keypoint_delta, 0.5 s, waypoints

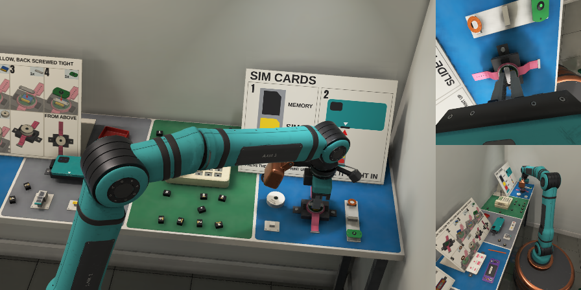R 294 1271 1113, 0 100 0, -10 0 -99, 10. Camera 1312, 1 69 72, 100 -2 0

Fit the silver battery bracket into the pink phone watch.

R500500500502500515499500485
